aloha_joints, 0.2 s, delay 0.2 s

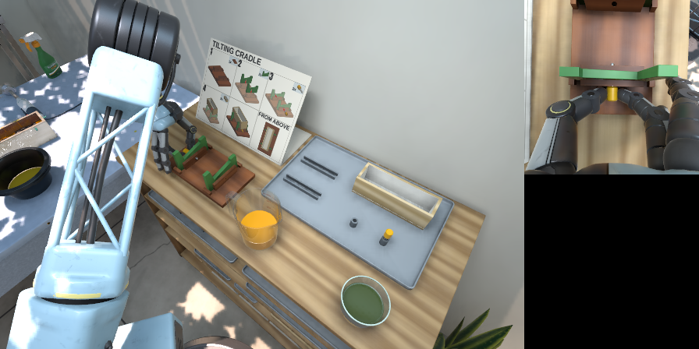R joints 28 56 35 83 -45 78 -104, 736 -157 41, -35 -26 -90, -58 81 -1, 12, tips 0 -18 175, 30 96 176, 0 17 177, -30 95 176. Torso joints 516. Base. Camera -10 -265 756, 62 -13 -78, -25 -97 -4
[0.482, 0.985, 0.609, 1.444, -0.788, 1.353, -1.811, 0.08, 0.000, -0.018, 0.175, 0.030, 0.096, 0.176, 0.000, 0.017, 0.177, -0.030, 0.095, 0.176, 0.516, 0.000, 0.000, 0.000]

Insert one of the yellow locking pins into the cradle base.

[0.481, 0.991, 0.609, 1.437, -0.785, 1.359, -1.814, 0.10, 0.000, -0.020, 0.175, 0.030, 0.096, 0.176, 0.000, 0.019, 0.178, -0.030, 0.096, 0.176, 0.516, 0.000, 0.000, 0.000]
